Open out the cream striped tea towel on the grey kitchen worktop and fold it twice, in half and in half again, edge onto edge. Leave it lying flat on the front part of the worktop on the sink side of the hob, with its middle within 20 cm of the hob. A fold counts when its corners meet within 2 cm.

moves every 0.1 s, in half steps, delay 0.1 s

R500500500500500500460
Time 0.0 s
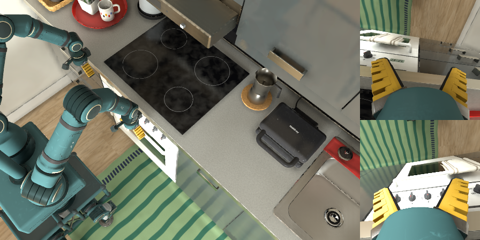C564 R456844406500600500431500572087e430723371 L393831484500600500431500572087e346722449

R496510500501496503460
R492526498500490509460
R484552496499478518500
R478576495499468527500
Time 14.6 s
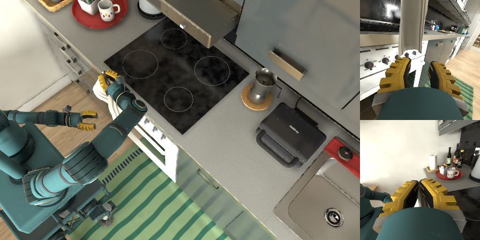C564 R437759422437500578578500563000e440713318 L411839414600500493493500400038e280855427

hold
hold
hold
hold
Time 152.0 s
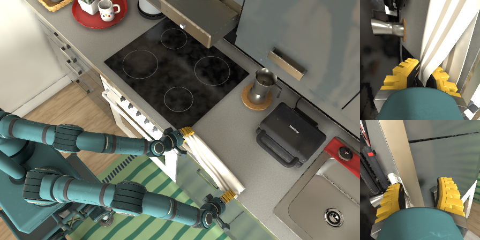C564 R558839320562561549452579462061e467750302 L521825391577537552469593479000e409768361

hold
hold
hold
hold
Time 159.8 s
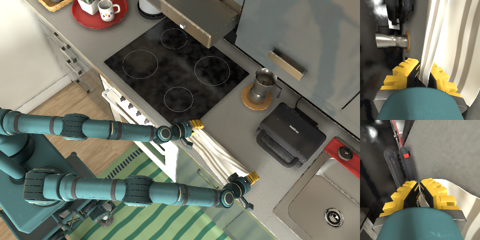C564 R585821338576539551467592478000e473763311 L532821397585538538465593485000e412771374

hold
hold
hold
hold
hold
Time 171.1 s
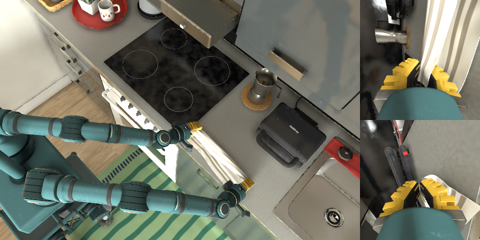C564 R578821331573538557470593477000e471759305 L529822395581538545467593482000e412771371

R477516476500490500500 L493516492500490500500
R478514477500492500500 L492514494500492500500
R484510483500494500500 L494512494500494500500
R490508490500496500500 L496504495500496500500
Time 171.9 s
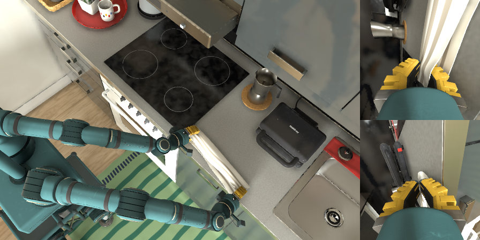C564 R572826324568538563472593475000e469759299 L527825393577538552469593479000e412774369

hold
hold
hold
hold
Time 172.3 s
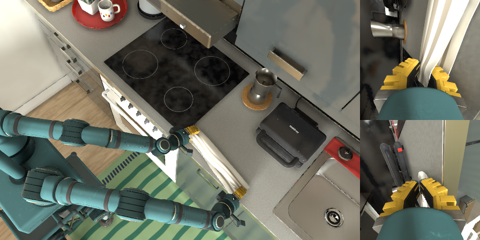C564 R572825324568538563472593475000e469759299 L527825393577538552469593479000e412774369

hold
hold
hold
hold
hold
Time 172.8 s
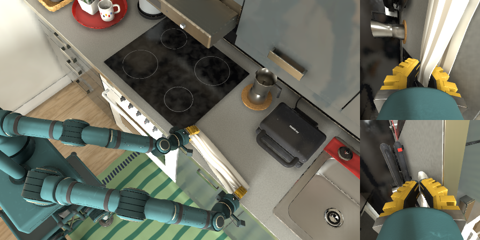C564 R572825324568538563472593475000e469759299 L527825393577538552469593479000e412774369

hold
hold
hold
hold
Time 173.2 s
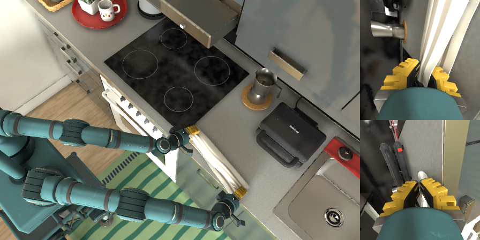C564 R572825324568538563472593475000e469759299 L527825393577538552469593479000e412774369

hold
hold
hold
hold
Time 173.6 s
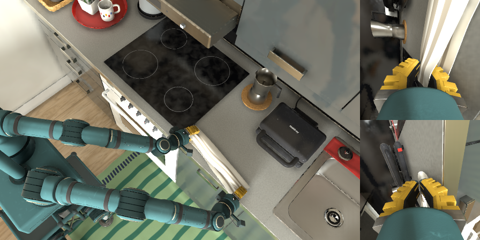C564 R572825324568538563472593475000e469759299 L527825393577538552469593479000e412774369

hold
hold
hold
hold
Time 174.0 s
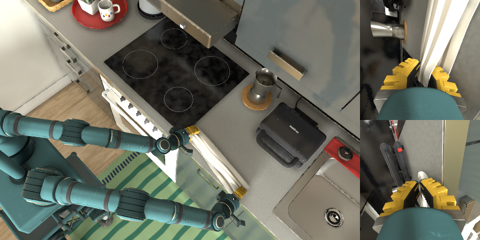C564 R572825324568538563472593475000e469759299 L527825393577538552469593479000e412774369

hold
hold
hold
R495500497
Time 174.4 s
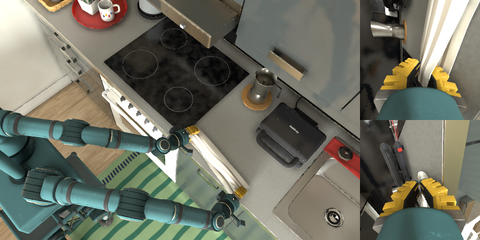C564 R572825324568538563472593475000e469759299 L527825393577538552469593479000e412774369

R491500495
R492498494
hold
hold
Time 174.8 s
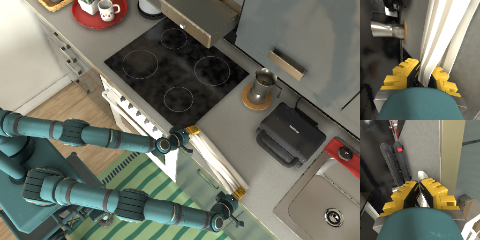C564 R571825324568538563472593475000e469758299 L527825393577538552469593479000e412774369

hold
hold
hold
hold
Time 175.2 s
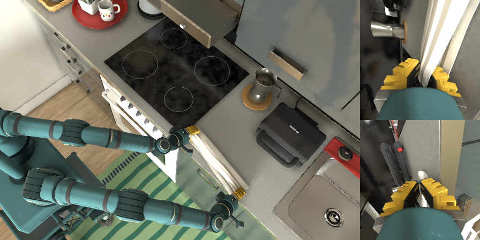C564 R571825323568538563472593475000e469758299 L527825393577538552469593479000e412774369

R500500500500498500518
hold
R500500500500500500500
hold
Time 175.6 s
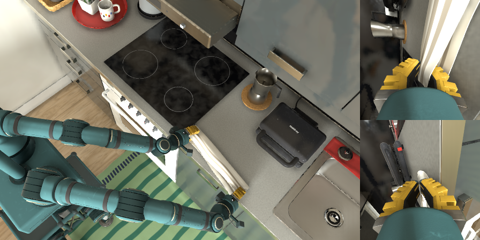C564 R570825324568538563472593474003e469758299 L527825393577538552469593479000e412774369

hold
hold
hold
hold
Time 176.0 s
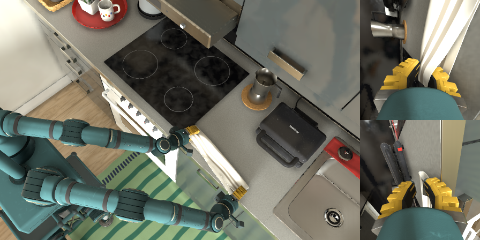C564 R571825324568538563472593474019e469758299 L527825393577538552469593479000e412774369

hold
hold
hold
hold
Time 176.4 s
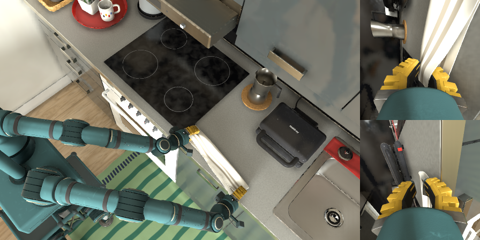C564 R570825324568538563472593474019e469758299 L527825393577538552469593479000e412774369

hold
hold
R508500493
R517498486
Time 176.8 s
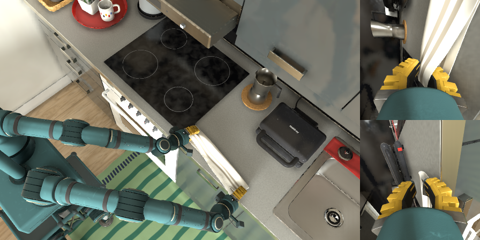C564 R570825324568538563472593474019e469758299 L527825393577538552469593479000e412774369

R527494476
R532492470
R523492465498502504500
R512492465494506508540
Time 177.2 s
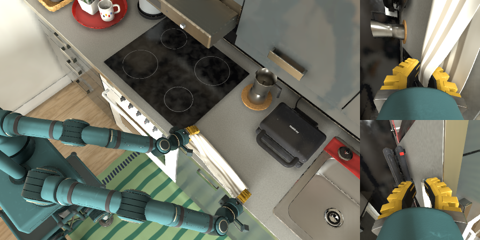C564 R575824319568538563472593474020e470763299 L527825393577538552469593479000e412774369

R494494465488510514500
R482498470483510518500
R477510483483508518500
R482518499487504516500
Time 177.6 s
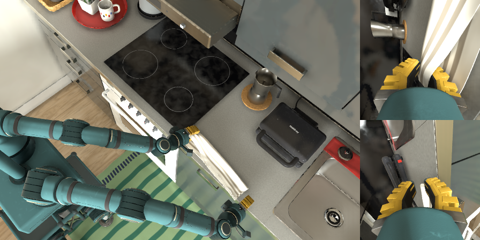C564 R575823312567548556463588469027e470759300 L527825393577538552469593479000e412774369

R486520509491502513500
R491516509493500510500
R495508504 L500500500
hold
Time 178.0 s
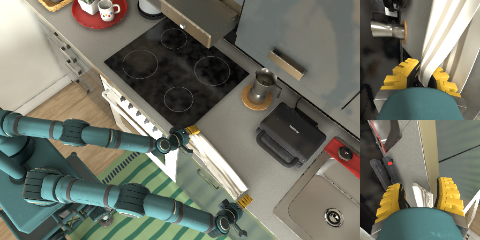C564 R572827313563558551454581464061e469756303 L527825393577538552469593479000e412774369

hold
hold
hold
hold
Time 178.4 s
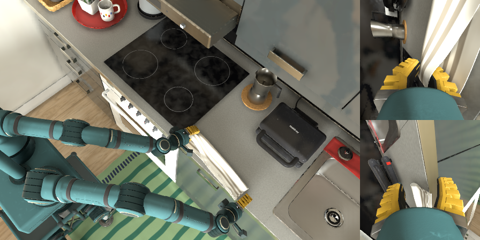C564 R572827313563559551454581463061e469756303 L527825393577538552469593479000e412774369

hold
hold
hold
hold
hold
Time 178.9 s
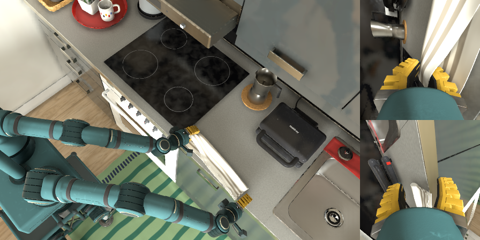C564 R572827313563559551454581463061e469756303 L527825393577538552469593479000e412774369

hold
hold
hold
hold
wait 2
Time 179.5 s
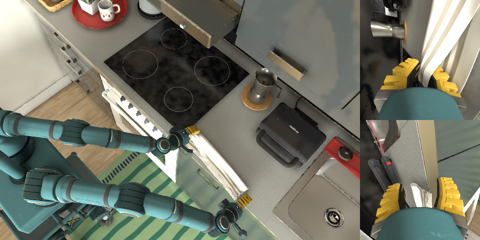C564 R572827313563559551454581463061e469756303 L527825393577538552469593479000e412774369

hold
hold
hold
hold
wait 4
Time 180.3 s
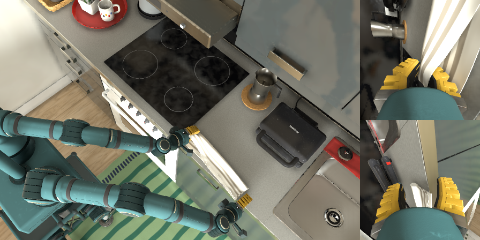C564 R572827313563559551454581463061e469756303 L527825393577538552469593479000e412774369

hold
hold
hold
hold
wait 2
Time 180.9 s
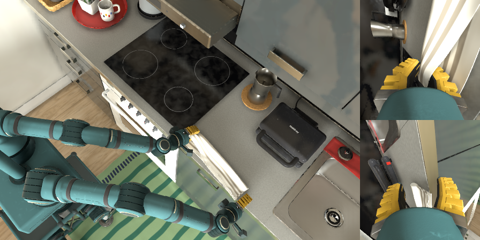C564 R572827313563559551454581463061e469756303 L527825393577538552469593479000e412774369

hold
hold
hold
hold
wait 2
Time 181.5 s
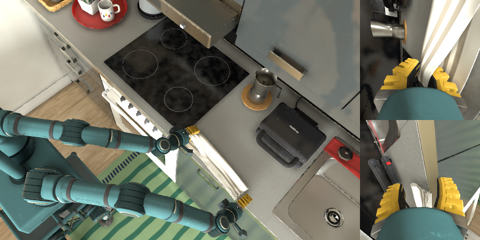C564 R572827313563559551454581463061e469756303 L527825393577538552469593479000e412774369

hold
hold
hold
hold
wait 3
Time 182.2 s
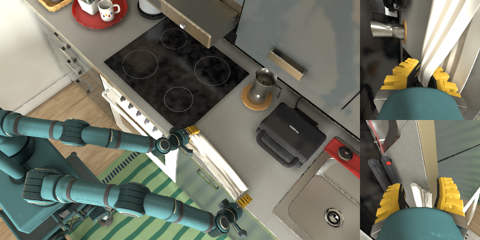C564 R572827313563559551454581463061e469756303 L527825393577538552469593479000e412774369

hold
hold
hold
hold
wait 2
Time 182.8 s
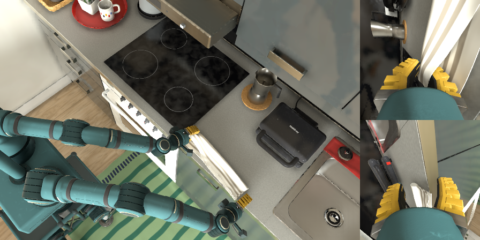C564 R572827313563559551454581463061e469756303 L527825393577538552469593479000e412774369

hold
hold
hold
hold
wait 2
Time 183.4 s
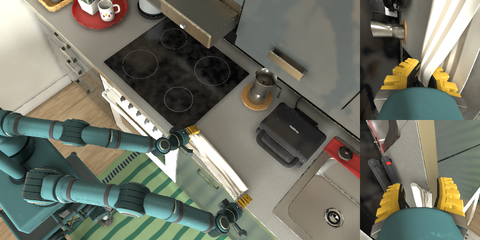C564 R572827313563559551454581463061e469756303 L527825393577538552469593479000e412774369

hold
hold
hold
hold
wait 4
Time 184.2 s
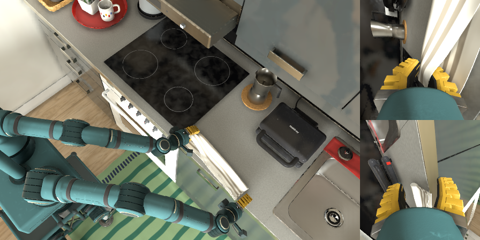C564 R572827313563559551454581463061e469756303 L527825393577538552469593479000e412774369

hold
hold
hold
hold
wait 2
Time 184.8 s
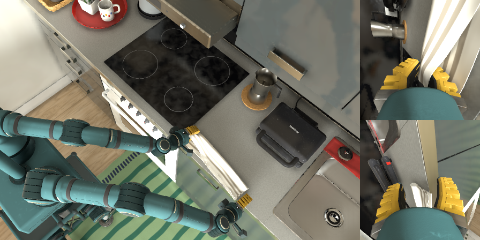C564 R572827313563559551454581463061e469756303 L527825393577538552469593479000e412774369

hold
hold
hold
hold
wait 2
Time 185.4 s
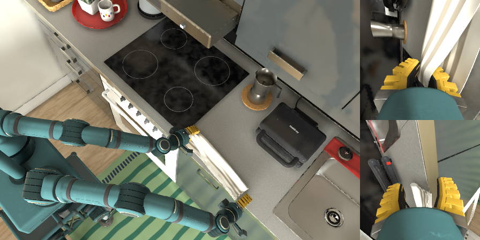C564 R572827313563559551454581463061e469756303 L527825393577538552469593479000e412774369

hold
hold
hold
hold
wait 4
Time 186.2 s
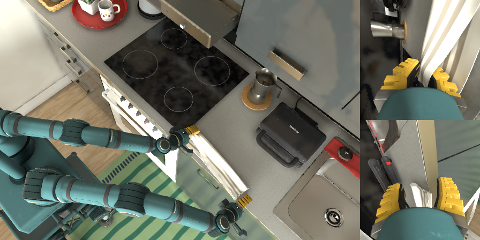C564 R572827313563559551454581463061e469756303 L527825393577538552469593479000e412774369

hold
hold
hold
hold
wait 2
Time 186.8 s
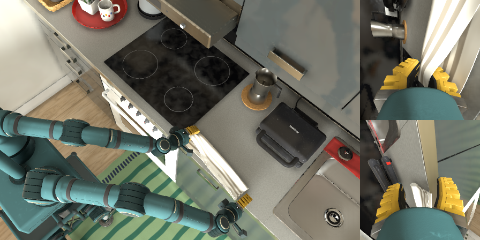C564 R572827313563559551454581463061e469756303 L527825393577538552469593479000e412774369

hold
hold
hold
hold
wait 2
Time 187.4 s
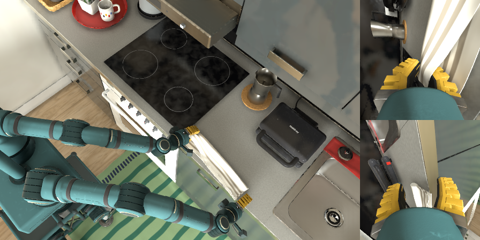C564 R572827313563559551454581463061e469756303 L527825393577538552469593479000e412774369

hold
hold
hold
hold
hold
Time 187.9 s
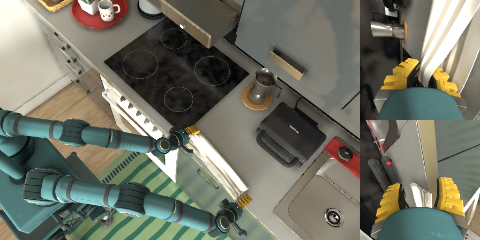C564 R572827313563559551454581463061e469756303 L527825393577538552469593479000e412774369

hold
hold
hold
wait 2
R494504506
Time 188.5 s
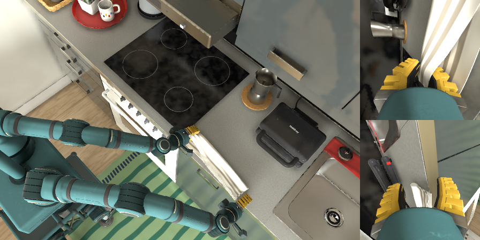C564 R572827313563559551454581463061e469756303 L527825393577538552469593479000e412774369

R490510515499500502500
R483516523498500504500
R478518529498500504500
R476520528498500504500
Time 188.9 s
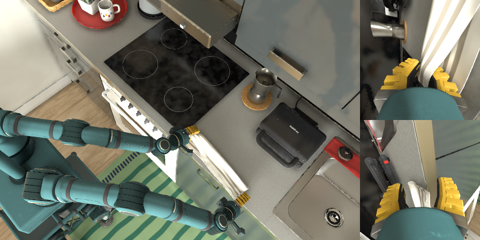C564 R570829315562560550453580463061e469755304 L527825393577538552469593479000e412774369

R477522526
R481526522499500502500
R484526517
R487520511
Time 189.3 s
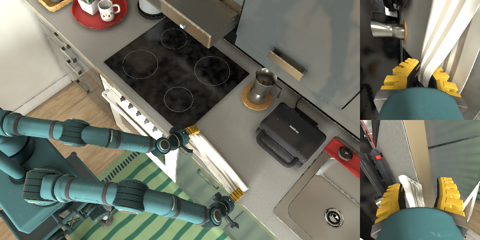C564 R565834321561561550452579462061e468753304 L527825393577538552469593479000e412774369

R492516507e502502508
R495508504e502500508
hold
hold
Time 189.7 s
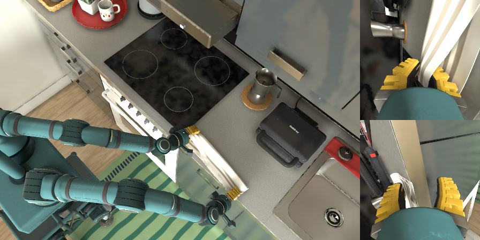C564 R563837323561562550452579462061e469753305 L527825393577538552469593479000e412774369

hold
hold
hold
hold
R500502500
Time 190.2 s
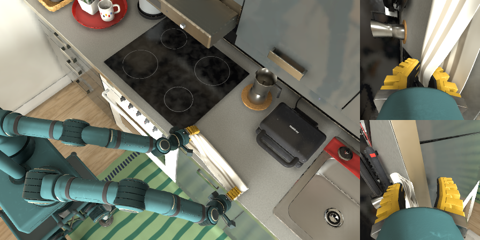C564 R563837323561562550452579462061e469753305 L527825393577538552469593479000e412774369

R500506500
R500508500
R500510500
R500510500
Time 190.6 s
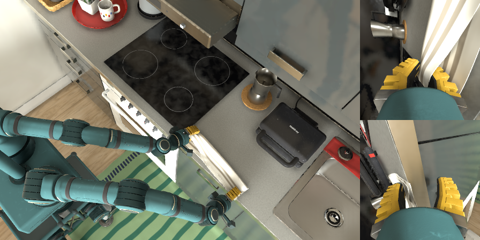C564 R563838323561562550452579462061e469753305 L527825393577538552469593479000e412774369

R498510499
R498510499
R500500500
hold
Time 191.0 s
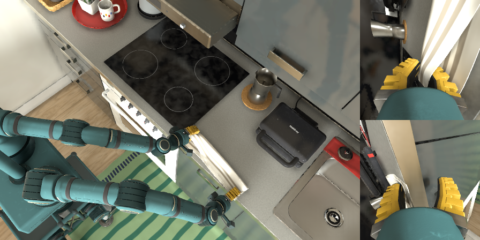C564 R563839323561561550452579462063e469755305 L527825393577538552469593479000e412774369

hold
hold
hold
hold
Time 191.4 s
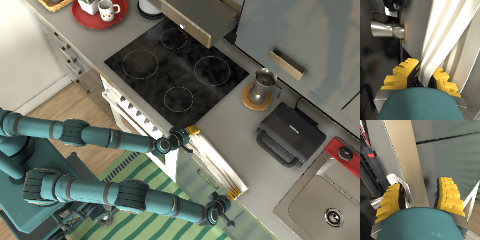C564 R563839323561561550452579462061e469754305 L527825393577538552469593479000e412774369

hold
hold
hold
R497500496
R494500494
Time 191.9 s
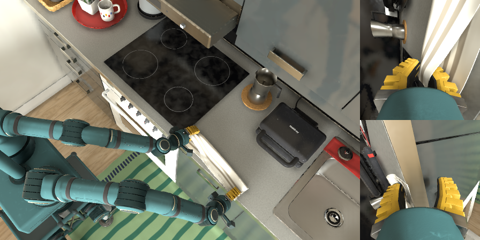C564 R563839323561561550452579462061e469754305 L527825393577538552469593479000e412774369

R491500491
R490500490
R488502489
R488502489
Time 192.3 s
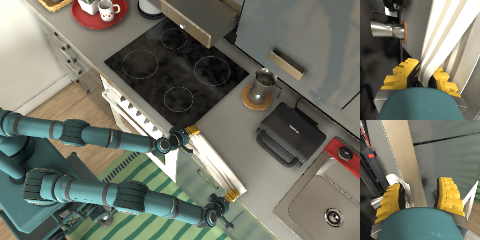C564 R561839321561562550452579462061e469753304 L527825393577538552469593479000e412774369

R490500490
R493500492
hold
hold
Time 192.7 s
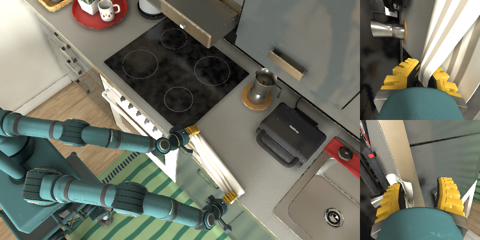C564 R559839319561561550452579462061e468752302 L527825393577538552469593479000e412774369

hold
hold
hold
hold
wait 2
